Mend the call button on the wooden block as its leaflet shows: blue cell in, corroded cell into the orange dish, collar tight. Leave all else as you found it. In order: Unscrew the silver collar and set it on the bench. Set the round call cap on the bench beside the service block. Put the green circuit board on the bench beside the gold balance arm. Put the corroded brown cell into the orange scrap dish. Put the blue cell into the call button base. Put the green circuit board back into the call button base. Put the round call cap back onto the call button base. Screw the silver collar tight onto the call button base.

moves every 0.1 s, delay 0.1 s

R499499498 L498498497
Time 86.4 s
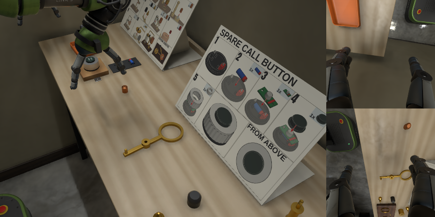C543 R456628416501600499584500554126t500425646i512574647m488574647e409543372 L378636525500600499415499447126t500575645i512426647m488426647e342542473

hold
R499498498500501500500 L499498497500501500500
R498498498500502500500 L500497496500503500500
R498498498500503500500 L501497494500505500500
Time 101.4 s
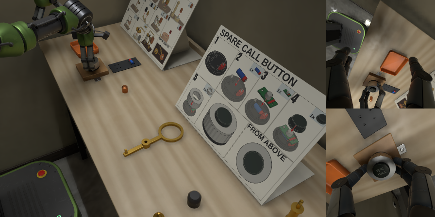C543 R434659480499600499509499400052t500466645i512535647m488534646e394585390 L393641517500600501562499579126t500575645i512426647m488426647e310585456

Rt500513497
hold
Rt500511498m500492499 L500499499
Rt500510498i500492499
Ri500493499m500493499
Rt500509499
hold
Rm500494499
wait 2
Rt500515497i500489498m500489498
Rt500523494i500483497m500483497
R499499499500499499500t500524493i500482496m500482496
R499499499500496499500i500482496
R499499499501492500500m500482496
R499499499501486500500i500481496
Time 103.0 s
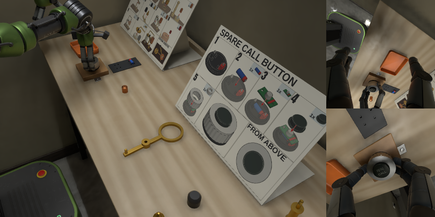C543 R434659480500600499510499401050t500467645i512534646m488534646e394585389 L394641517500600501562499579126t500575645i512426647m488426647e310585456

R499499499500481500500
R500499499500478500500
R500499499500477500500
R499499499500476500500
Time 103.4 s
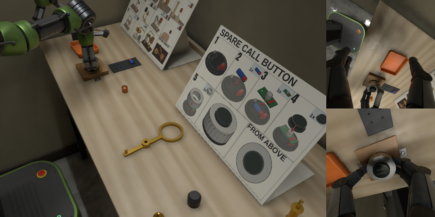C543 R434659480500600499529499404050t500467645i512534646m488534646e395584391 L394641517500600501562499579126t500575645i512426647m488426647e310585456

R499499499500475500500
R500498499500475501500
R500498499500476501500
R499498499500477500500
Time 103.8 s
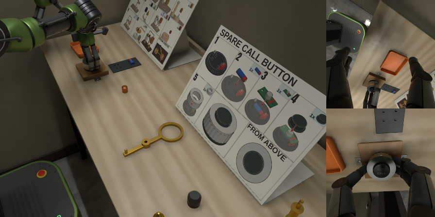C543 R434659480500600499558499418050t500467645i512534646m488534646e399583396 L394641517500600501562499579126t500575645i512426647m488426647e310585456

R499499499501477500500
R499499499500476500500
R499499499500477501500
R499499499500478500500
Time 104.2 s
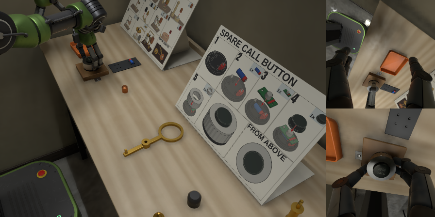C543 R434659480500600499576499435050t500467645i512534646m488534646e401582398 L394641517500600501562499579126t500575645i512426647m488426647e310585456

R499499499500482500500
R499499500500486500500
R499499500500491501500
hold
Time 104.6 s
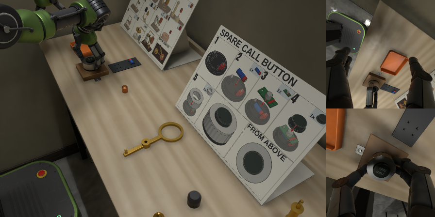C543 R434659480501600499589499454050t500467645i512534646m488534646e403580402 L394641517500600501562499579126t500575645i512426647m488426647e310585456

hold
hold
R499499500500496500500
R500499500500491500500
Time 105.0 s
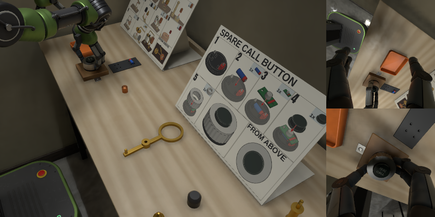C543 R434659480500600499590500457050t500467645i512534646m488534646e404580403 L394641517500600501562499579126t500575645i512426647m488426647e310585456

R500499499500483500500
R500499499500476500500
R500498499500469500500
R500498499500464500500
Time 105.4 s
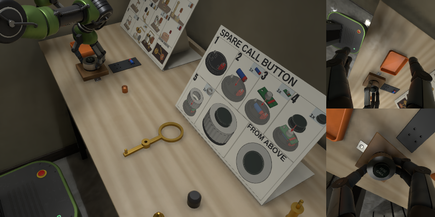C543 R434659480501600499596499473050t500467645i512534646m488534646e406578406 L394641517500600501562499579126t500575645i512426647m488426647e310585456

R500498499500461501500
R500498499500460501500
R500498499500460501500
R500498499500460500500
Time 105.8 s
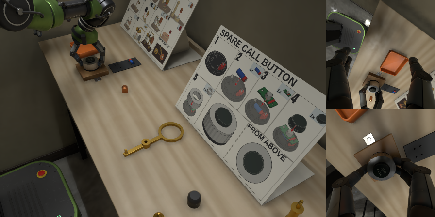C543 R434659480501600499598500518050t500467645i512534646m488534646e409574413 L394641517500600501562499579126t500575645i512426647m488426647e310585456

R500498499500460500500
R500498499500460500500
R500498499499460500500
R500498500499459500500
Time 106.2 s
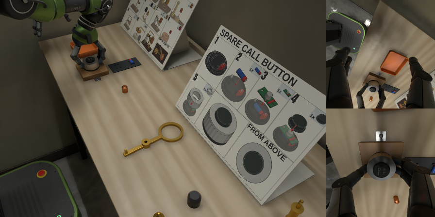C543 R434659480501600500579499561050t500467645i512534646m488534646e410570420 L394641517500600501562499579126t500575645i512426647m488426647e310585456

R500498500499459500500
R500498499500459500500
R500498499500460500500
R500498499500461500500
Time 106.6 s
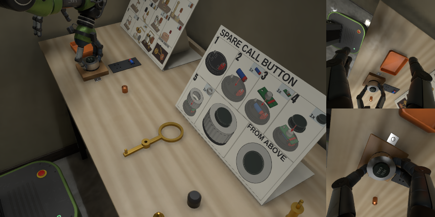C543 R434659480500600500542500591050t500467645i512534646m488534646e408568424 L394641517500600501562499579126t500575645i512426647m488426647e310585456

R500498499500463499500
R500498499500467499500
R500498499500475499500
R499498499499482500500
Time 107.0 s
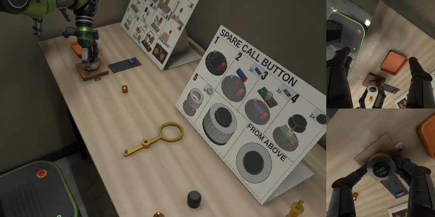C543 R434659480500600501499499600050t500467645i512534646m488534646e404570423 L394641517500600501562499579126t500575645i512426647m488426647e310585456

hold
hold
hold
R499498499
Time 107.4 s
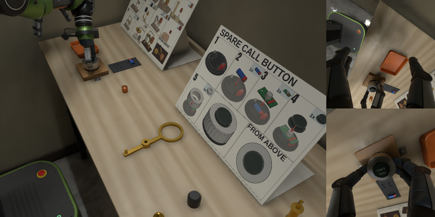C543 R434659480500600500483500599050t500467645i512534646m488534646e403571422 L394641517500600501562499579126t500575645i512426647m488426647e310585456

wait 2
R499498499500496499500
R499498500500491499500
R499498500500483500500
R499498500500476500500
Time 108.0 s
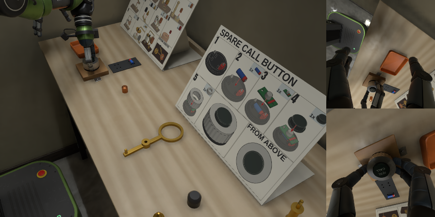C543 R434659480501600500479500598050t500467645i512534646m488534646e402571422 L394641517500600501562499579126t500575645i512426647m488426647e310585456

R499498500500469500500
R499498500500465500500
R499498500500462500500
R499498499500461499500
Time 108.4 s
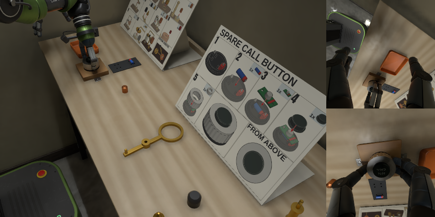C543 R434659480500600501449499586050t500467645i512534646m488534646e399574418 L394641517500600501562499579126t500575645i512426647m488426647e310585456

R499498499500460499500
R499498499500461499500
R499498499500461499500
R499498499500460500500
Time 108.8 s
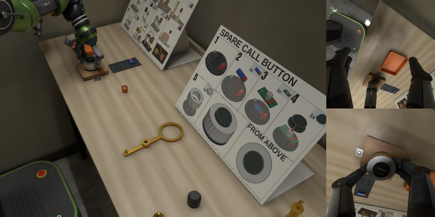C543 R434659480500600500416499554050t500467645i512534646m488534646e396578410 L394641517500600501562499579126t500575645i512426647m488426647e310585456

R499498499500460500500
R499498499501460500500
R499498499501461499500
R499498499501461499500
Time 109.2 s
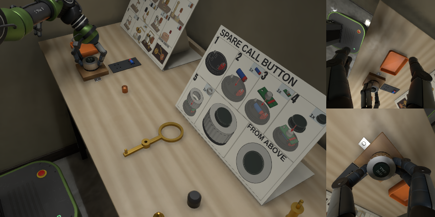C543 R434659480499600500400499510050t500467645i512534646m488534646e393582402 L394641517500600501562499579126t500575645i512426647m488426647e310585456

R499498499501461499500
R499498499501461500500
R499498499501464500500
R499498499501468499500
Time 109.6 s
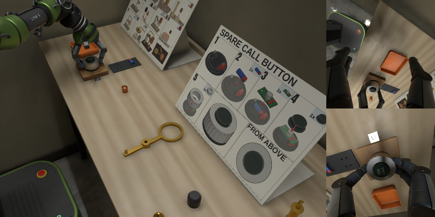C543 R434659480499600500407499464050t500466645i512534646m488534646e391584394 L394641517500600501562499579126t500575645i512426647m488426647e310585456

R499498499501475499500
R499497499501482499500
hold
hold
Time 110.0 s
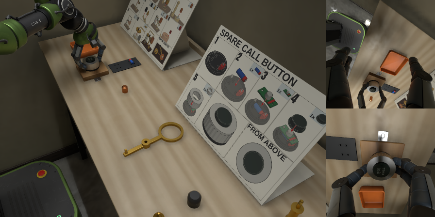C543 R434659480499600500423500436050t500466645i512534646m488534646e391585390 L394641517500600501562499579126t500575645i512426647m488426647e310585456

R500498499500498500500
hold
hold
hold
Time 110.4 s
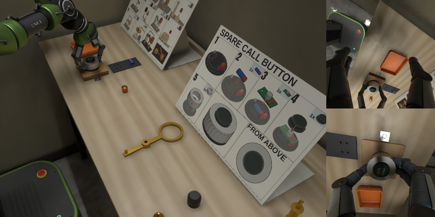C543 R434659480499600500426499433050t500467645i512534646m488534646e391585390 L394641517500600501562499579126t500575645i512426647m488426647e310585456

R499499499
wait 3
Rt500514497i500489498m500489498
Rt500502500i500498500m500498500
Rt500499500i500501500m500501500
Rt500498500i500502500m500502500
Rt500497500i500503500m500503500
Rt500494500i500506500m500506500
Rt500494500
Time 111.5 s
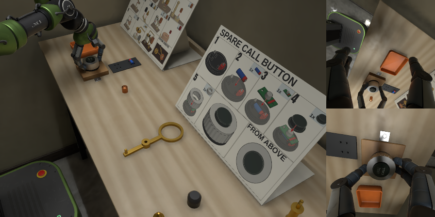C543 R434659480499600500426500433056t500463645i512536647m488536646e391585390 L394641517500600501562499579126t500575645i512426647m488426647e310585456

hold
hold
hold
R500499499500501500500
R500499499500504500500
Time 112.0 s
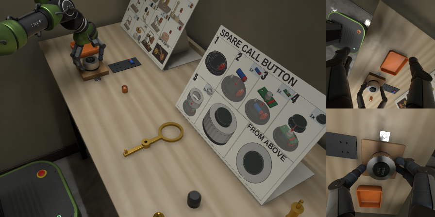C543 R434659480499600500426500433067t500458645i512541647m488541646e391585390 L394641517500600501562499579126t500575645i512426647m488426647e310585456

R500498499500510500500
R499498499500517500500
R499499499500524500500
R499499499500532500500
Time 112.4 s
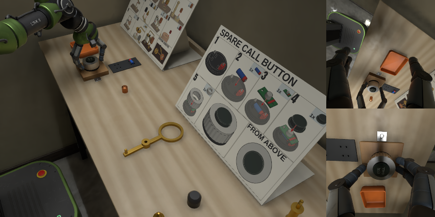C543 R434659480499600500417499444067t500458645i512541647m488541646e391585391 L394641517500600501562499579126t500575645i512426647m488426647e310585456

R500499499500539500500
R500499500500545499500
R500499499500550499500
R500499499500553499500
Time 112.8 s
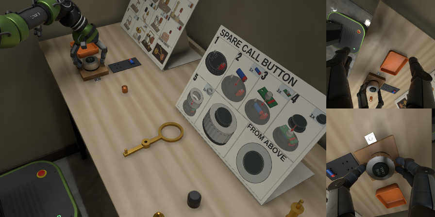C543 R434659480499600501401499488067t500458645i512541647m488541646e392584396 L394641517500600501562499579126t500575645i512426647m488426647e310585456

R500499499500555500500
R500499499500556500500
R500499499499557500500
R499499499499557500500
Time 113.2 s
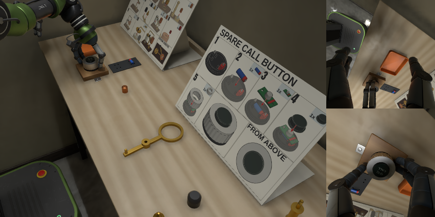C543 R434659479500600502414499552067t500458645i512541647m488541646e395580407 L394641517500600501562499579126t500575645i512426647m488426647e310585456

R499499499499557500500
R500499499499557500500
R500498499500557500500
R500498499500557501500
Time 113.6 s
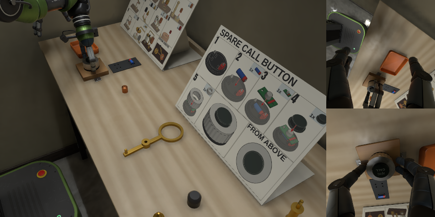C543 R434659480501600501475499597067t500458645i512541647m488541646e402572421 L394641517500600501562499579126t500575645i512426647m488426647e310585456

R500498498500557501500
R500499498500557501500
R499499498500557501500
R500499499500557500500
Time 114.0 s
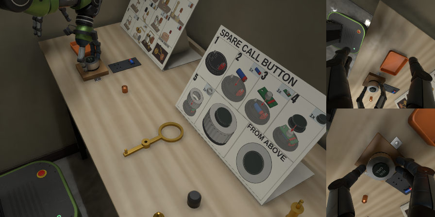C543 R434659480501600501534499594067t500458645i512541647m488541646e407569424 L394641517500600501562499579126t500575645i512426647m488426647e310585456

R500499499500557500500
R499499499500557501500
R499499499500557501500
R499499498500557501500
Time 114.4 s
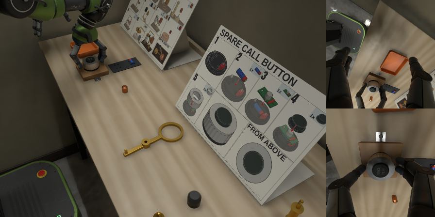C543 R434659481501600500586499551067t500458645i512541647m488541646e410570420 L394641517500600501562499579126t500575645i512426647m488426647e310585456

R499499499501557500500
R499499498501557500500
R499499499501557500500
R500499499501557501500
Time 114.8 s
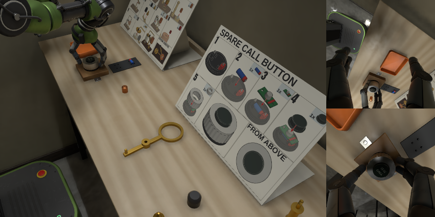C543 R434659481501600499597499476067t500458645i512541647m488541646e406578406 L394641517500600501562499579126t500575645i512426647m488426647e310585456

R500500499501556500500
R500500499501554500500
R499500499501552500500
R499499499501548500500
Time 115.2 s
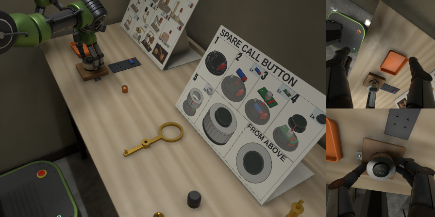C543 R434659480500600499568499426067t500458645i512541647m488541646e401582398 L394641517500600501562499579126t500575645i512426647m488426647e310585456

R499499499501543500500
R499499500500536499500
R500499500500528499500
R500499500501520499500
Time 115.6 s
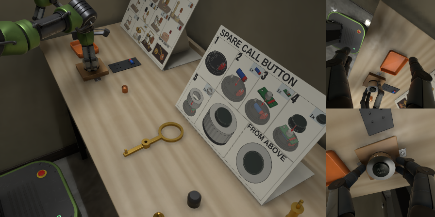C543 R434659480499600499524499403067t500458645i512541647m488541646e395584391 L394641517500600501562499579126t500575645i512426647m488426647e310585456

R500500499501513500500
hold
hold
hold
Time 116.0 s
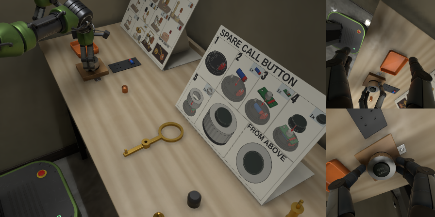C543 R434659480499600500509500400067t500458645i512541647m488541646e394585389 L394641517500600501562499579126t500575645i512426647m488426647e310585456

hold
Rt500507500i500493500m500493500
Rt500502500i500499500m500499500
Rt500508499i500494499m500494499
Rt500505500i500495500m500495500
hold
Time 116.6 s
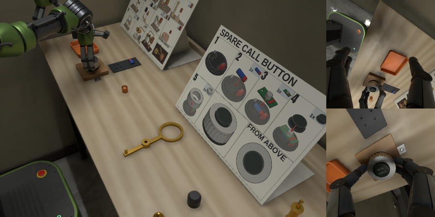C543 R434659480499600500509500400059t500462645i512538646m488538646e394585389 L394641517500600501562499579126t500575645i512426647m488426647e310585456

Rt500500501i500500501m500500501
Rt500509499i500493499m500493499
R499500499t500518496i500486498m500486498
Rt500523493i500482496m500481496
hold
Rt500523494i500481496m500480496
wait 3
R499499498500496500500
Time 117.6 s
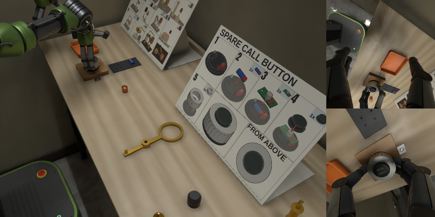C543 R434659480499600500509500400051t500467645i512534647m488535647e394585389 L394641517500600501562499579126t500575645i512426647m488426647e310585456

R499499498500490500500
R499499499500481500500
R499499499500473500500
R499499499500465500500
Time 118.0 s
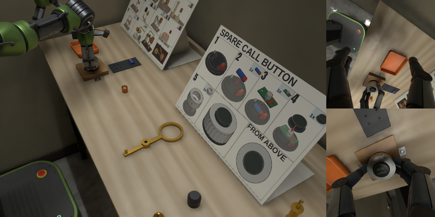C543 R434659480499600499523499403051t500466645i512534647m488534647e395585390 L394641517500600501562499579126t500575645i512426647m488426647e310585456

R500499499500461500500
R500499499500459500500
R500499499500458500500
R500498499500458501500
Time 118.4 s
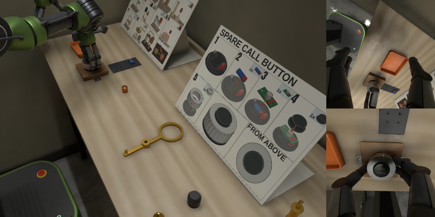C543 R434659480500600499564499423051t500466645i512534647m488534647e399583395 L394641517500600501562499579126t500575645i512426647m488426647e310585456

R500498499500458501500
R500498498500458501500
R500498498500458500500
R500498498500458500500
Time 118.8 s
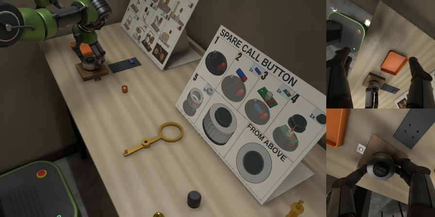C543 R434659480500600499593500464051t500466645i512534647m488534647e404580403 L394641517500600501562499579126t500575645i512426647m488426647e310585456

R500498498500458500500
R500498499500457500500
R500498499499458500500
R500498499499461500500
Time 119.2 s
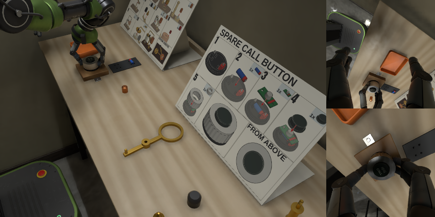C543 R434659480500600500599500514051t500466645i512534647m488534647e408576411 L394641517500600501562499579126t500575645i512426647m488426647e310585456

R500498499499464500500
R500498499500472500500
R500498499500480500500
R500498499500489500500
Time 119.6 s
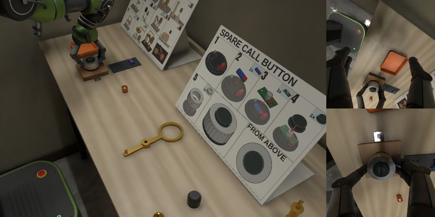C543 R434659480500600500586500552051t500466645i512534647m488534647e410571418 L394641517500600501562499579126t500575645i512426647m488426647e310585456

hold
hold
hold
R500499499500496500500
R500499499500490500500
